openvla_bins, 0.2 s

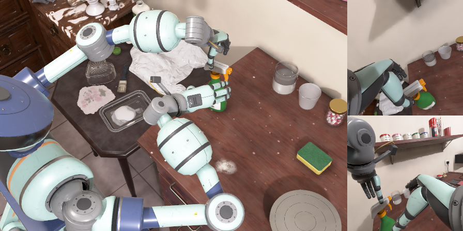R 101 -83 1337, 26 -23 94, 95 -11 -30, 96, tips 15 -12 123, 21 106 124, 4 106 125, -13 107 122. L 141 -184 1424, 6 60 80, -56 68 -47, 60, tips 15 -10 124, 21 -84 126, 4 -85 125, -12 -85 122. Camera 1286, -7 -60 -80

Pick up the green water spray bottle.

128 128 128 128 128 128 255 128 128 128 128 128 128 128 128 128 128 128 128 130 135 141 128 128 128 139 128 124 128 128 131 128 128 132 128 128 132 128
